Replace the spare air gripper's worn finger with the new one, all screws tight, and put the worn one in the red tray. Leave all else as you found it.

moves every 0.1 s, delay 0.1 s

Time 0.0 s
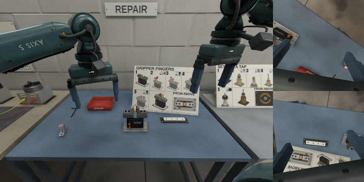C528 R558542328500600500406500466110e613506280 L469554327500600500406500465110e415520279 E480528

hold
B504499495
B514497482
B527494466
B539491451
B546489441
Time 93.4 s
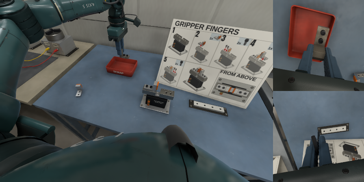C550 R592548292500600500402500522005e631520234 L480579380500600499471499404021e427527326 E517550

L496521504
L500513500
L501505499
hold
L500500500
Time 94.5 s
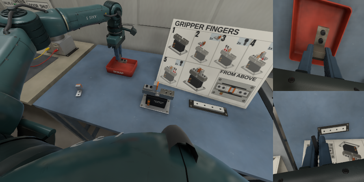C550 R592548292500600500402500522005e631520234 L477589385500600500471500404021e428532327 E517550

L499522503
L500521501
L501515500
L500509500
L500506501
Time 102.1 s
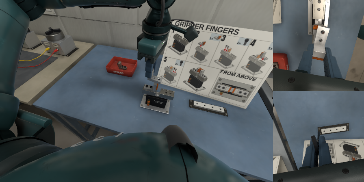C550 R592548292500600500402500522005e631520234 L516565322499600500457500410021e438512324 E517550

L528507493500490500500
L516517496500494499500
L508524499500497499500
L502520500e503506502
L500512500
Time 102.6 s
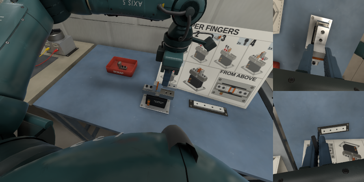C550 R592548292500600500402500522005e631520234 L527573319500600499471499404021e452513325 E517550

L499506500
L499503501
L499502501
hold
hold
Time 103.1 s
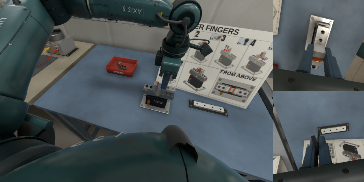C550 R592548292500600500402500522005e631520234 L526576319500600500470500405021e452514326 E517550

hold
L498502500503500499500
L497504500506500498500
L497505500506500498500
L498506500504500499500
L499505500502500500500
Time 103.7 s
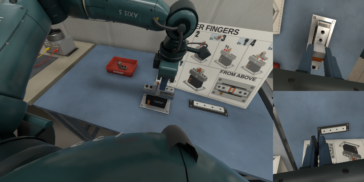C550 R592548292500600500402500522005e631520234 L525577320502600506470506405021e450513326 E517550

L500504500
L500503499
L500502499
L500500498
L500500497
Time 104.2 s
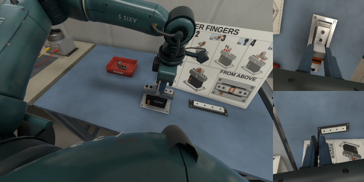C550 R592548292500600500402500522005e631520234 L525579319502600508470508405021e450514326 E517550

L500500497499500500500
L500500497496501501500
L500501498494501502500
L500502498494501502500
L501502498495501501500
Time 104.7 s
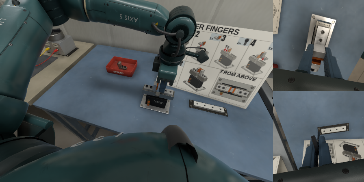C550 R592548292500600500402500522005e631520234 L525579319501600504471504404021e451515326 E517550

L502502499
L503501499
L503500499
hold
L501500500
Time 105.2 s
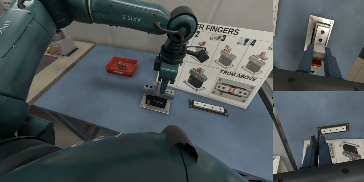C550 R592548292500600500402500522005e631520234 L526580319500600500470500405021e452516327 E517550

hold
hold
L501500500500500500514
L501500500500500500513
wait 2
L500496500
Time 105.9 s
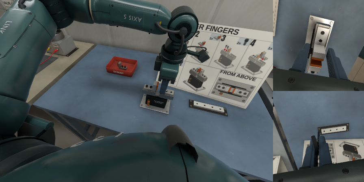C550 R592548292499600500402500522005e631520234 L526580319499600500470500405034e452516327 E517550

L500489500
L500481501
L498474502
L494476508500500500496
L489487515
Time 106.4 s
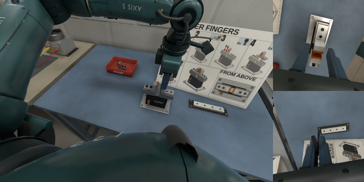C550 R592548292500600500402500522005e631520234 L526572319500600500470500405034e451513326 E517550

L483498525
L477506535
L472510541e476507501
L471511543
L471512543
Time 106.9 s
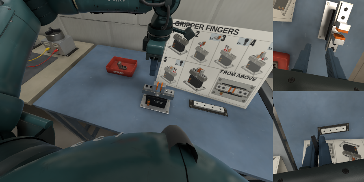C550 R592548292499600500402500522005e631520234 L516571335500600500470500405030e441515326 E517550

L470515543
L471515543
L474515543
L475514543
L474514544
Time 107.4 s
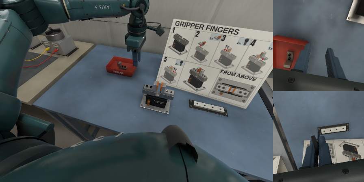C550 R592548292500600500402500522005e631520234 L500579359500600499470499405030e432522327 E517550

L474514543
L476514540
L481517532501499500500
L488523521
L493522512
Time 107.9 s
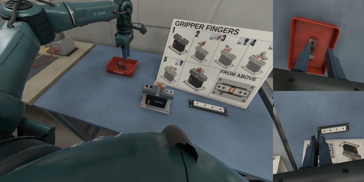C550 R592548292500600500402500522005e631520234 L487587381500600500470499404030e433528328 E517550

L497516505
L499509501
hold
hold
hold
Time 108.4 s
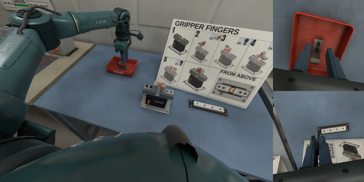C550 R592548292500600500402500522005e631520234 L485595384500600500471500404030e434532329 E517550

L500505500500500500492
L500511499
L500517498500501500500
L499519498
L500515499
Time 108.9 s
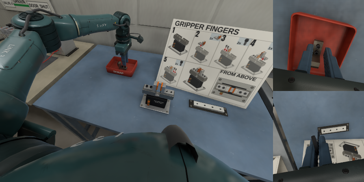C550 R592548292500600500402500522005e631520234 L485599383500600500470500405022e434534329 E517550

L500510500
L500506500
L500503500
L500502500
L500502501500500500478
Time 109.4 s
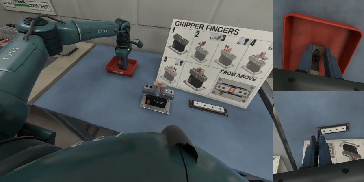C550 R592548292500600500402500522005e631520234 L485604383500600500470500405022e434537329 E517550

hold
hold
hold
hold
hold
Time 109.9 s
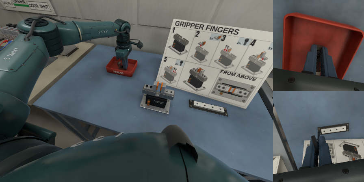C550 R592548292500600500402500522005e631520234 L485605383500600500470500405009e434537329 E517550

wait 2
L500493499
L500483499
L502470499e501483500
L505462496
L512464485
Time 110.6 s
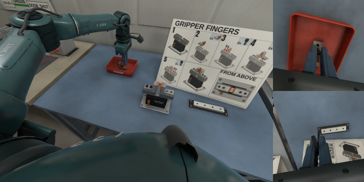C550 R592548292500600500402500522005e631520234 L485595383500600500470500405009e434533329 E517550

L518472474
L523475465
L526476460499500500500
L527479459
L529482460
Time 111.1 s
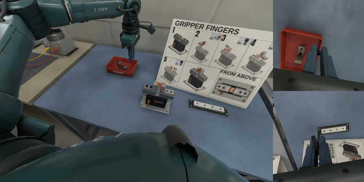C550 R592548292500600500402500522005e631520234 L497580366500600500470500405009e432524327 E517550

L530483460
L531484460e516485499
L531486460
L532488459
L530491457
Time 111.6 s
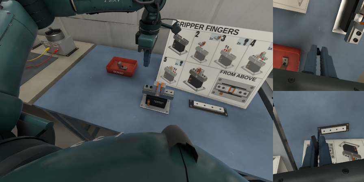C550 R592548292500600500402500522005e631520234 L513571344499600500470500405009e439517326 E517550

L527492457
L525493460
L524495464
L519500472
L514505480
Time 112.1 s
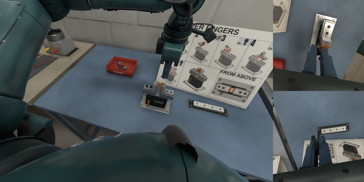C550 R592548292500600500402500522005e631521234 L528568322499600500470500405009e452512325 E517550

L509514489e509502500
L504522496e506505501
L501520499e502507502
L501514500
L501508500
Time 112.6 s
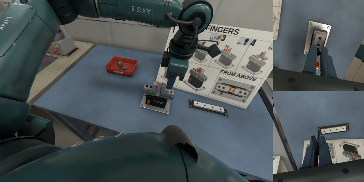C550 R592548292500600500402500522005e631520234 L531576318500600500470500405009e457513325 E517550

L500503499
L500501499
L500501500
hold
hold
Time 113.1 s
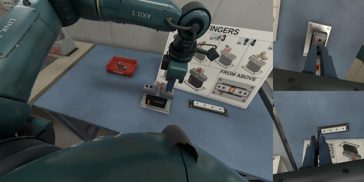C550 R592548292500600500402500522005e631520234 L531578317500600500470500405009e457515326 E517550

hold
L499501501
hold
L499502501
L500503500
L500503500
L500502500
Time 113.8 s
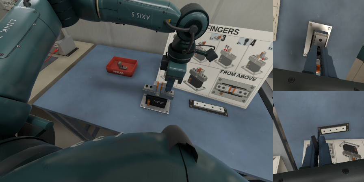C550 R592548292500600500402500522005e631520234 L531579318500600500470500405009e457515326 E517550

L500503500
L500504500
L500504501
L500503501
L500503501
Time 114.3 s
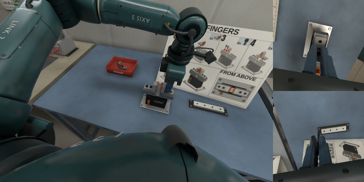C550 R592548292500600500402500522005e631520234 L531580318500600500470500405009e457516326 E517550

L500503500
L500502500
L500501500
hold
hold
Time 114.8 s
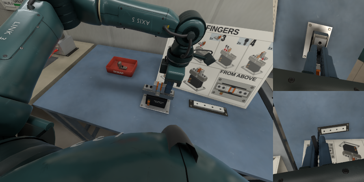C550 R592548292500600500402500522005e631520234 L531582318500600500470499405009e457517326 E517550

L500501501500499500514
L500501501500499500511
hold
hold
L500495500
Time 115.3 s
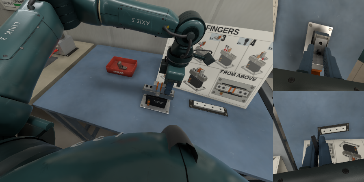C550 R592548292500600500402500522005e631520234 L531582318500600500471499404020e457517326 E517550

L500486500
L500477501
L500472502
L494476509500501500510
L486488519
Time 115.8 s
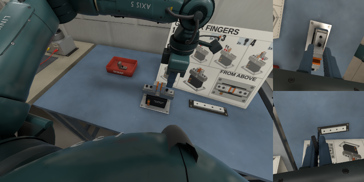C550 R592548292500600500402500522005e631520234 L531572319500600500470500405020e456513325 E517550

L477497529500500500500
L470500537
L466501543
L463503546
L464505545e473506499
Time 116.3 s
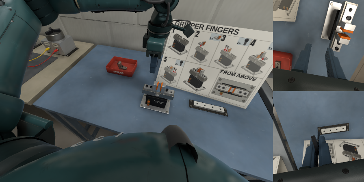C550 R592548292499600500402500522005e631520234 L516570338500600500470500405030e443515326 E517550

L466508544
L467511543
L468515543
L469516543
L470518542
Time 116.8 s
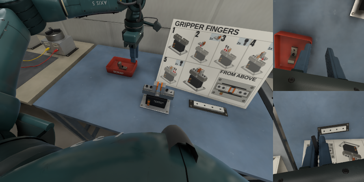C550 R592548292500600500402500522005e631521234 L497576362500600499470499405030e432520326 E517550

L472519540
L472521540
L476524534
L484528522
L492525511
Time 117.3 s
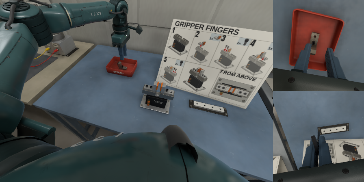C550 R592548292500600500402500522005e631520234 L482588383500600499470499405030e431528328 E517550

L497518504
L500510500
hold
hold
hold
L501505500500501500500
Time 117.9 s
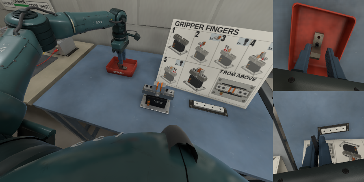C550 R592548292500600500402500522005e631521234 L481595384500600500470500405030e432533328 E517550

L501512501500501500492
L500517501500501500500
L499518501
L498515501
L499510501
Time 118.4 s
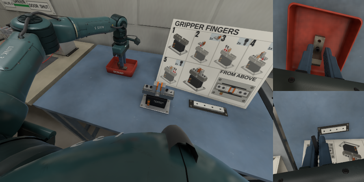C550 R592548292500600500402500522005e631521234 L481601385500600500469500405022e432536329 E517550

L499505501
L500502500
L500502500
L500502500500500500478
hold
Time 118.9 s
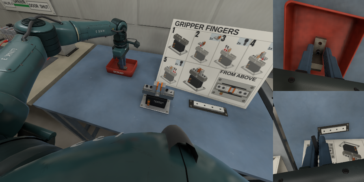C550 R592548292500600500402500522005e631521234 L481604385500600500469500405022e433537329 E517550

hold
hold
hold
hold
L500491500
L501480500
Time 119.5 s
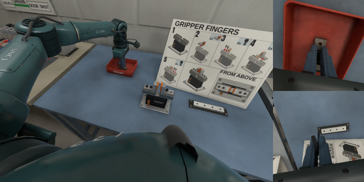C550 R592548292500600500402500522005e631521234 L481605385500600500469500405009e433537329 E517550

L502468498e498481498
L505460493
L513463483
L522472472
L528477465500500500500
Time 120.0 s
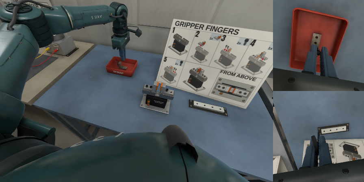C550 R592548292500600500402500522005e631520234 L484588381500600500469500405009e431528328 E517550

L531477461
L532478460
L533481460
L534484458
L535486457499499500500e518486499
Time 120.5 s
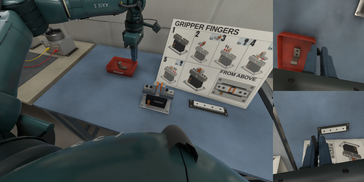C550 R592548292500600500402500522005e631520234 L501576360500600501469500405009e433521327 E517550

L534489458
L534490459
L534492458
L535493457
L534493459
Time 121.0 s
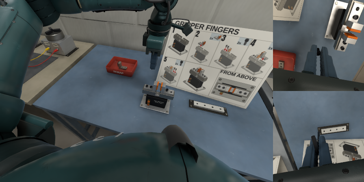C550 R592548292500600500402500522005e631520234 L520570337499600500470500405009e445514326 E517550

L532494462
L525498469
L519503477500499499500
L511514487e512501499
L505524495500500500500
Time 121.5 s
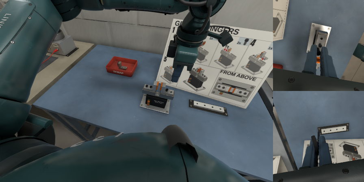C550 R592548292500600500402500522005e631520234 L535568318500600500470500405009e460511324 E517550

L501521499
L499514500
L499507501
L499504501
L499503501
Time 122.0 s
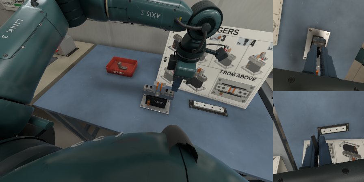C550 R592548292500600500402500522005e631521234 L536577317500600500470500405009e462515325 E517550

hold
hold
hold
L498501499
L497503499
L498503499
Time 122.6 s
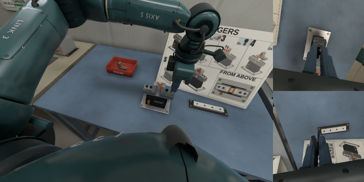C550 R592548292499600500402500522005e631521234 L535578317500600500470500405009e461515325 E517550

L499503500
hold
L500502500
L500503500
L500504500
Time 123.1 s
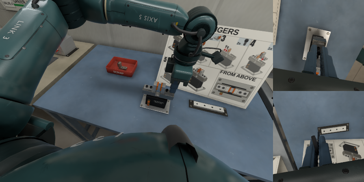C550 R592548292500600500402500522005e631521234 L535580317500600500470500405009e461516325 E517550

L500504500
L500504500
L500503499
L500503499
L500502500
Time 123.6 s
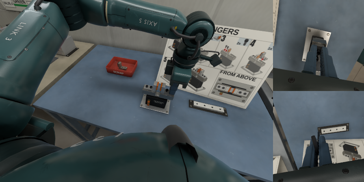C550 R592548292500600500402500522005e631521234 L535582316500600500470500405009e461517326 E517550

L500502500
hold
hold
L500500500
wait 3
L500500500500500500514
L500500500500500500511
hold
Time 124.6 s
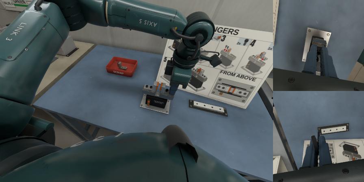C550 R592548292500600500402500522005e631521234 L535582316500600500470500405014e461517326 E517550

hold
L500497500
L500490500
L498481501
L495473501
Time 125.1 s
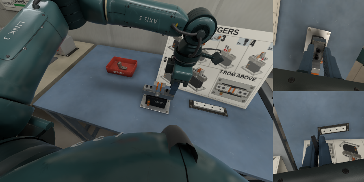C550 R592548292500600500402500522005e631521234 L535579316500600500470500405020e461516325 E517550

R497500501 L488471502
R489501505500499500500 L475477503
R478502510500498500500 L462484505
R463502516500497500500 L452485507
R453503519500496500500 L448486508
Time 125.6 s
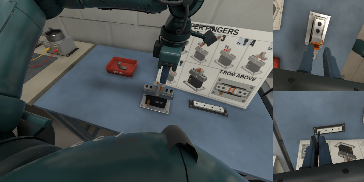C550 R585549295500600500402500520005e629519238 L521566318500600500470500405020e449511325 E517550

R450505520500495500500e479486540 L448488509e448498491
R450506521501495500500e476487539 L449489509
R450505522501496500500e472488539 L448490510
R449506521500496501500 L448491511
R448507519500495501500 L448490511
